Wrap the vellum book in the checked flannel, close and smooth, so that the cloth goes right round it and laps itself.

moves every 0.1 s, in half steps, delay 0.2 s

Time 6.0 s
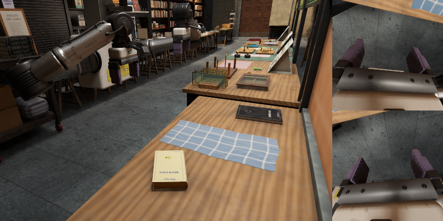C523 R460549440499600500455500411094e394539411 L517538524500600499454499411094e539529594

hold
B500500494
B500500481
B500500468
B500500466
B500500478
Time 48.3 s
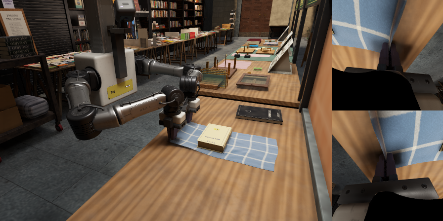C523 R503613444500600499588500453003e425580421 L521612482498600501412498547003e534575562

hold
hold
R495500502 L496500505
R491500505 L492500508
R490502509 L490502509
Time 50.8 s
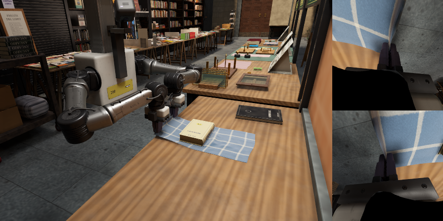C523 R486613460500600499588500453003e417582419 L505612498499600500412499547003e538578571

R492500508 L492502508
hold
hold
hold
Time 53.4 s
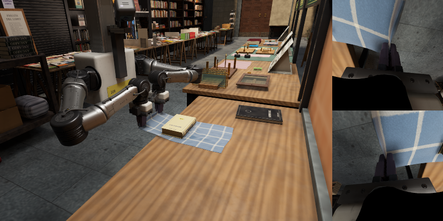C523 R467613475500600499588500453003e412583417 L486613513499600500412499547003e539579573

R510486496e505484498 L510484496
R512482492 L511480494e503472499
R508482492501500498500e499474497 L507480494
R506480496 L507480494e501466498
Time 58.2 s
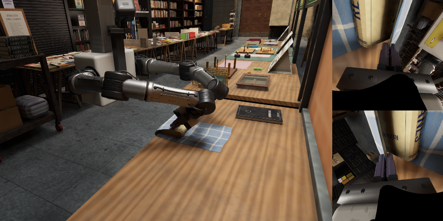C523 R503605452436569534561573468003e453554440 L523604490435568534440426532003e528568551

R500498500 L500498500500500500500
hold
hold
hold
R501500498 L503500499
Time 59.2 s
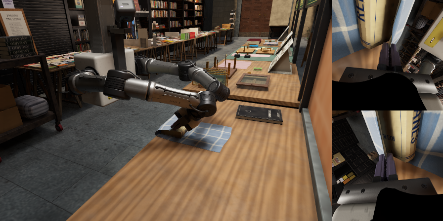C523 R504606452436569534560573468003e454554441 L524604489435567535440426531003e527568549

R495492502500500500500 L495492502
R495492502498500499520 L495492502500500500508
R495494502 L497494503
R495492502500500500517 L496494500500500500508
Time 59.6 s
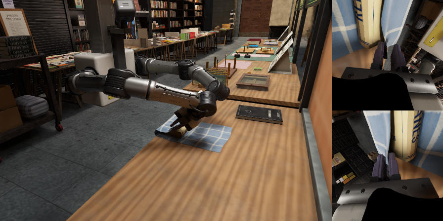C523 R504605452436568534560573468013e454552441 L523603489435567534440426531023e527565550

R497492503 L495492502
R497492503502500501508 L497492503500500500508
R495492502 L497492503
R495494502500498500508 L495494502499500502508
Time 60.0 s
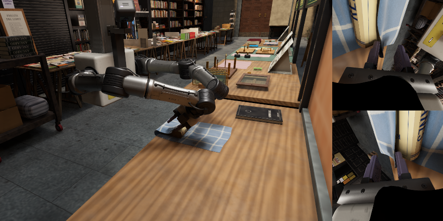C523 R503603452436568534560573468039e453551440 L522602490435568535440426531038e528565551

R495494502 L495494502
R495494502 L495496502
L497496501
hold
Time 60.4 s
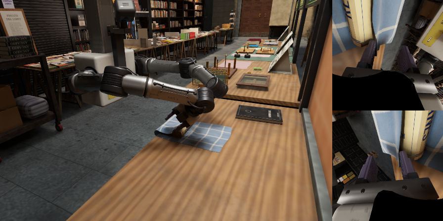C523 R502602453435568534561573469051e452550440 L521600490434567534441426532050e529564552

hold
hold
hold
R499498502497502497500 L500498500498502495500
R499496502495504491500 L497496501496502490500
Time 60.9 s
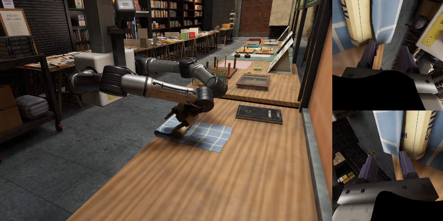C523 R501601453435568534561573469051e451550440 L521600490434567534441426532050e529564552

R499494502493502486500 L497496501495502487500
R498496504491500485500 L498496499493500486500
R498496504492500484500 L496496498492500484500
R499500502492500482500 L496498498492500482500
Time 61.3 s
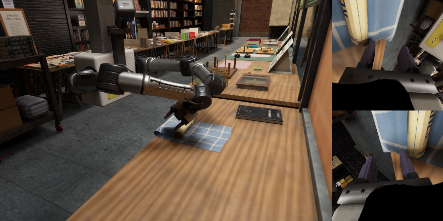C523 R501601453442575531566566464051e448546438 L521599490441574532435433535050e530561555

R499502502491500481500e478476491 L496502498491500481500
R498504506489500480500 L494502498489500480500
R495504507489500480500 L492504499489500480500
R492504510491500481500 L487504499489500480500e506474518
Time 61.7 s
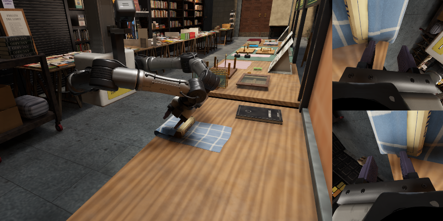C523 R501601454453585525574553460051e443542435 L520599490452584526426445540050e532557558

R491506511491502481500 L482506497489500480500
R488506514489502480500 L478506495491500481500
R487506516491500481500 L477506497490500483500
R487506516492500482500 L477506499490500483500
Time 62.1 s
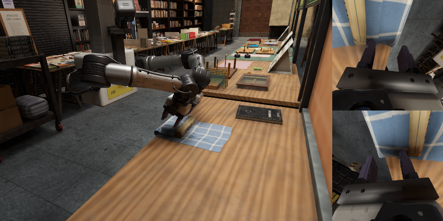C523 R499602457466592518581538455051e437538432 L516601490465592519419460544050e533552562

R489506515492500484500e479482493 L482506501492500484500
R491504511491500485500 L487506501493500486500
R493506506494500489500 L494506500494500489500
R495506502497500492500 L496506500495500491500
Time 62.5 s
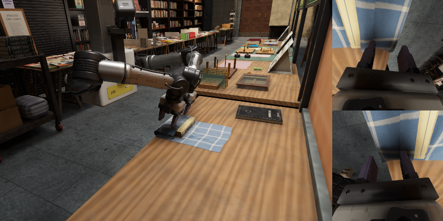C523 R497603460478597511585525453051e432535431 L512602490477596513415473546050e533549564

R498508499498500495500 L497508501
R500510500 L499510502
R500512500 L500512500
R500512500 L500512500
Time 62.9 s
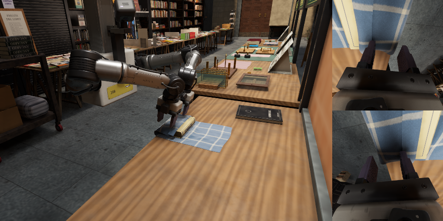C523 R496605460482598509586520453051e430535430 L511604490480597511414478547050e533549564

R500508500 L500510500
hold
hold
hold
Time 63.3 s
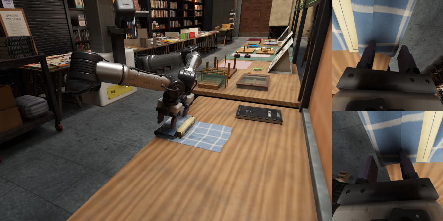C523 R496607460482598509586520453051e431536430 L511606490480597511414478547050e534550564

hold
R498502499
R497502501 L503502499
hold
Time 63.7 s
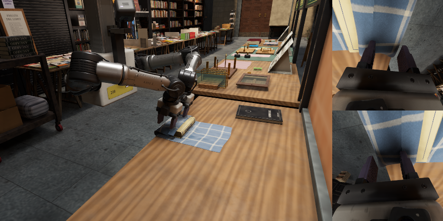C523 R496607460482598509586520453051e431536430 L511606490480597511414478547050e534550564

R500502500 L500502500
hold
R503502499 L500504500
R503504499 L503504499
R505502498 L505502498
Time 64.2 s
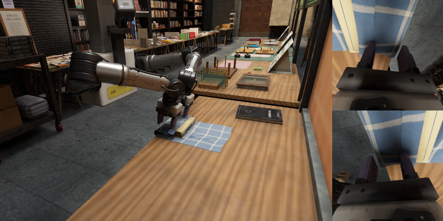C523 R496607460482598509586520453050e431536429 L511606490480597511414478547050e534550564

R506502496 L508502497
R508502497 L508502497
R508502497 L509502495
R508502497 L509502495
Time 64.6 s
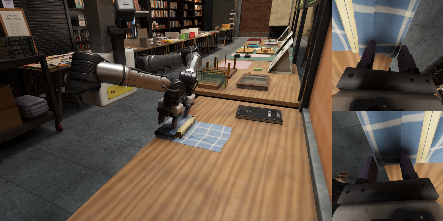C523 R497607459482598509586520453050e432536430 L513606489480597511414478547050e534550564

R508502497 L509502495
R510502496 L509502495
R510502496 L510502496
R509502495 L510502496
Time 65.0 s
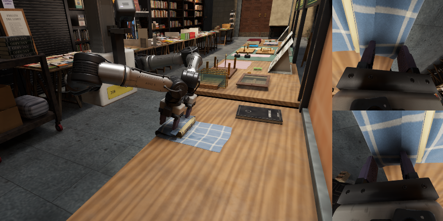C523 R499607458482598510586520453050e433537430 L515606488480597511414478547050e533551563

R509502495 L509502495
R509500495 L508502497
R508500497 L508502497
R508502497 L508502497
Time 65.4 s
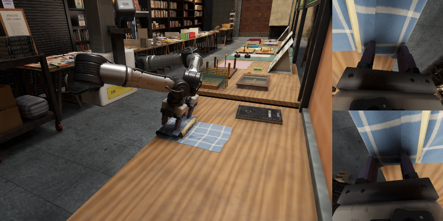C523 R501607457482598510586520453050e434538431 L516606487480597511414478547050e533551562

R508502497 L508502497
R505502498 L506502496
hold
hold
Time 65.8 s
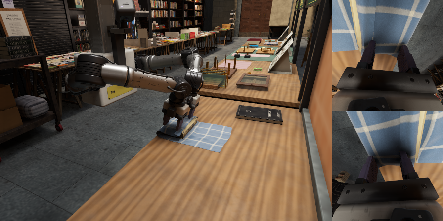C523 R503607457482598510586520453050e435538431 L518606486480597511414478547050e533552562

hold
L500502500499500497500
R500504500497498497500 L500504500498500495500
R498506499497498492500 L499504502497500492500
R498506499496498490500 L499506502495500491500
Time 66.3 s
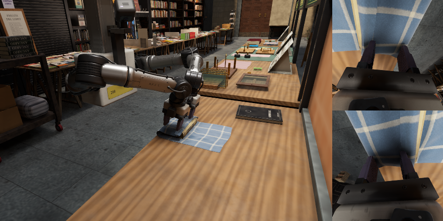C523 R503607457483598509586519453050e435538431 L518606486482598510414480547050e533552562

R498506499494500489500 L499506502494500489500
R498506499492500488500 L499506502493500486500
R498506499492500488500 L500506500493500486500
R498504499494500489500 L500504500494500489500
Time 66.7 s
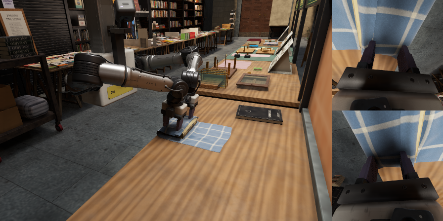C523 R503608457491600504588509453050e432537430 L518607486491599505413490548050e533550564

R500504500496500490500 L500504500495500491500
R500504500497500492500 L499502502497500492500
R500502500498500495500 L500502500498500495500
R500502500497500497500 L500504500499500497500
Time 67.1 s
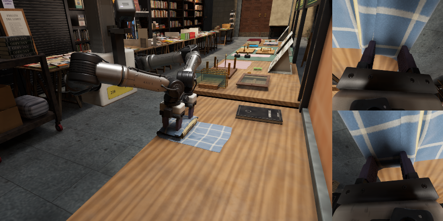C523 R503609457499600500588501453050e430536429 L518608486498600501412498548050e533548565

hold
R499504502
hold
L500504500
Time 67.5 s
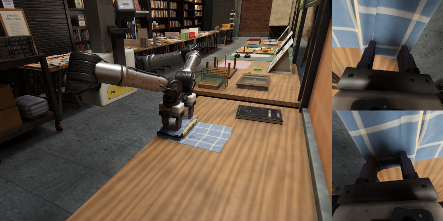C523 R503609457501600499588499453050e430536429 L518608486500600500412500548050e533548565

hold
hold
R498504499
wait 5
R500504500500500500500
hold
R500504500500500500503 L499504502500500500504
hold
R500504500500500500507 L500504500500500500507
L503504499
R500504500500500500504 L503504499500500500507
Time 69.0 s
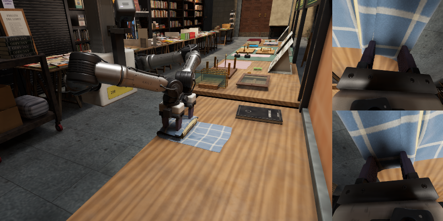C523 R503609456501600499588499453054e430536429 L518608486500600500412500548050e534548565

R503506499 L502504501
R503504499500500500504 L502506501500500500504
R503504499 L503504499
R503506499500500500504 L503504499501500498504
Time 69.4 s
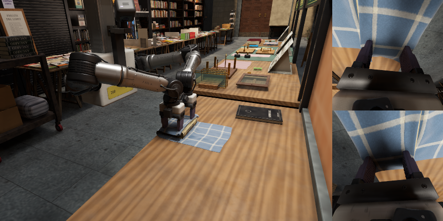C523 R503609456501600499588498453064e430536429 L519608486500600499412500548064e534548565

R503504499 L503504499
R503504499500500500504 L504504500500502500504
R504504500 L504506500
R503504499500500500504 L504504500500500500504
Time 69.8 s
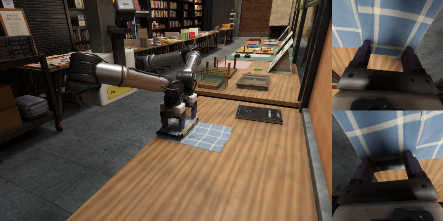C523 R504609456501600499588498453072e430537429 L519608486500600500412501548072e533548564

R503506497 L504504500
R503504497500500500504 L503504499500500500504
R503504499 L503504499
R503504499 L503506499
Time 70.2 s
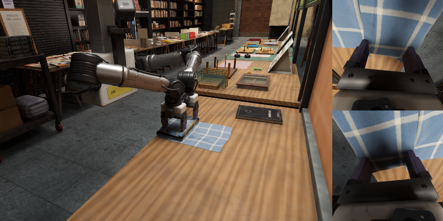C523 R505609455501600499588498453080e431537429 L520608485500600499412500548079e533549564

R503504497 L504504500
R505504498 L504504500
L503504499501500498500
hold
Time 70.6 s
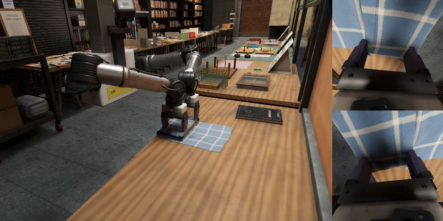C523 R506609455501600499588499453080e431537429 L521608485500600499412500548080e533549564

hold
R500504500498500499503 L500504500500500500503
hold
R500504500500500500506 L500504500500500500506
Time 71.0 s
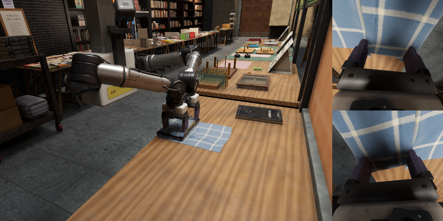C523 R506609455501600499588498453080e432537429 L521608485500600500412500548080e533549564

L500504500
R500504500501500503503 L500504500502500501500
R501504498 L502506501501500503500
R503504499501500503503 L503506499501500503505
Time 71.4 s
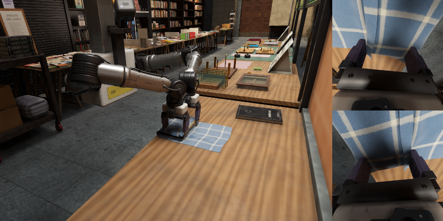C523 R506609455501600499588499453088e432538429 L521608485500600500412500548086e533549564

R503504499 L503506499
R502504501501500503503 L501504498501500503503
R502504501501500503500 L503504499501500503500
R503504499501500503500
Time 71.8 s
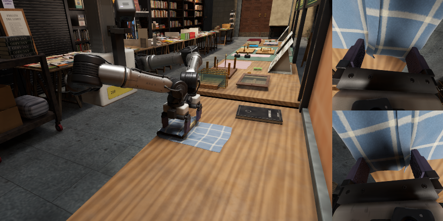C523 R507609454499600500588501453094e433538430 L522609484498600501412498548094e533550563

R503504499501500503500 L503504499502500501500
R503504499 L503504499501500503500
hold
hold
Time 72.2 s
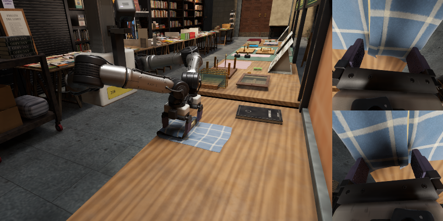C523 R507609454497600501588503453094e434539430 L523609484496600502412495548094e533551563

R500504500500500500500
hold
hold
R503502499 L503502499
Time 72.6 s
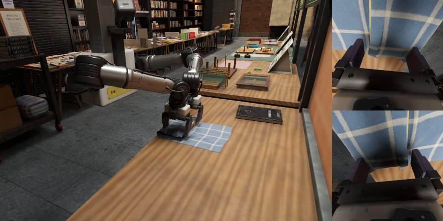C523 R507609454496600501588504453094e434539430 L523609484495600502412494548094e533551563

R505502498 L505502498
R508502497 L506502496
R509502495 L507502494
R509502495 L509502495
R509502495 L509502495
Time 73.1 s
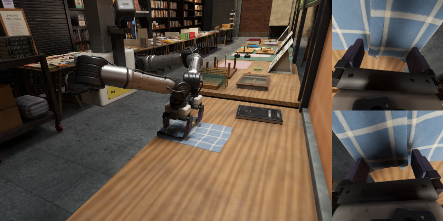C523 R508609454496600501588504453094e435539430 L524609484495600502412494548094e533552562

R510500496 L509502495
R510500496 L511502494
R510502496 L511502494
R509502493 L509502495
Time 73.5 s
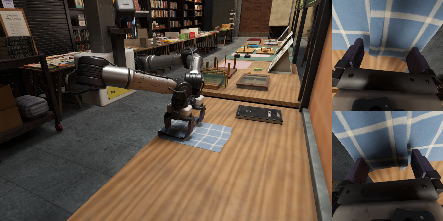C523 R510609453496600501588504453094e436540431 L525609482495600502412494548094e533552562

R509502495 L509502495
R508502497 L508502497
R508502497 L508502497
R508502497 L506502496
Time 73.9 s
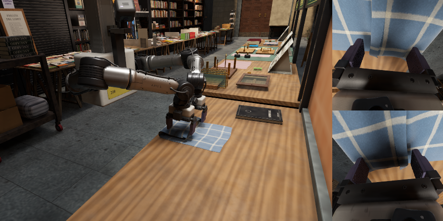C523 R512609452496600501588504453094e437541431 L527609481495600502412495548094e532553561

L505502498
hold
hold
hold
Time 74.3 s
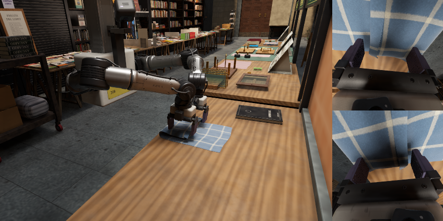C523 R513609451496600501588504453094e438541432 L528609481495600502412494548094e532553560

hold
R501494498499502497500 L501494498499500497500
R501486498 L500486500500500496500
R501482498498500495500 L500482500498500495500
R500486500498500495500 L501484498498500495500
R500490500 L501488498
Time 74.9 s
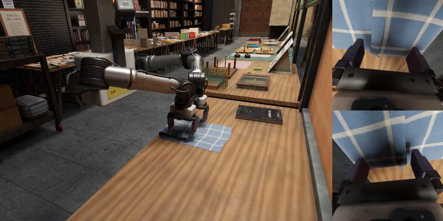C523 R513608451498600501588503453094e437540431 L528607481497600502412496548094e532551561

R502492501499502497490 L500492500499500497490
R500496500 L497496501
R497498503499500497480 L495498502498500499480
R491500505 L490498504
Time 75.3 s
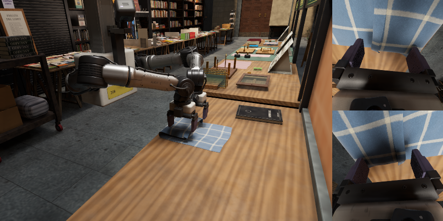C523 R513605451500600499588500452094e436539431 L529605481499600500412499548094e532550561

R488500508500500500473 L489498506500500500477
R486500507 L486500507
R486500507500500500481 L486502507500500500485
R488502508 L489502506
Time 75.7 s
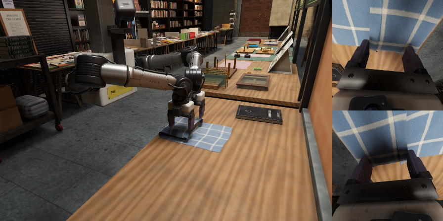C523 R511605452501600499588499452069e434538430 L526604482500600500412500548065e533549562

R491502507 L491500505
R494500504 L494500504
L497500501
hold
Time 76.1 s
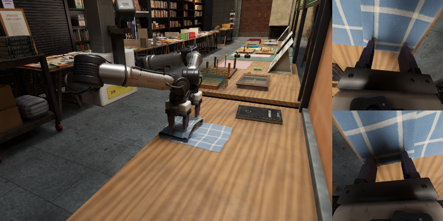C523 R509605454501600499588499452054e433538430 L524604483500600500412500548054e533549563

R500500500500500500496 L500500500502500501496
hold
hold
R500500500500500500506 L498500499
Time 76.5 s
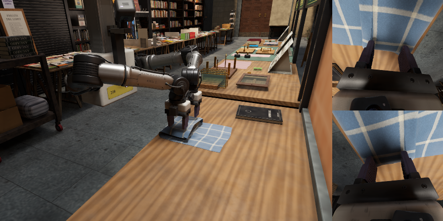C523 R509605454501600499588499452054e433538430 L524604483499600501412499548052e533549563

hold
R500502500 L500502500
L500504500
R500504500 L500506500
